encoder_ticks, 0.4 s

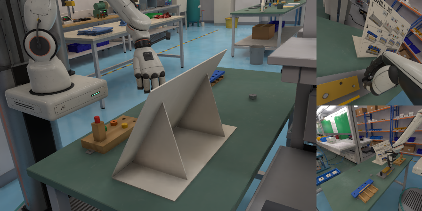R joints -46 8 136 -64 51 112, 418 210 60, -5 7 -100, 77 -64 -8, 14, tips 22 47 176, 34 82 178, 8 83 177, -14 61 79, -31 60 72. Torso joints 505. Base. Camera 1080 -646 465, -57 73 -37, 81 59 -7
1528,2143,3590,1325,2633,3320,14,22,47,176,34,82,178,8,83,177,-14,61,79,-31,60,72,505,0,0,2048

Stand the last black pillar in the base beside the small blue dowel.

1529,2144,3591,1323,2631,3324,14,22,46,176,34,82,178,8,83,177,-15,61,79,-31,60,72,505,0,0,2048
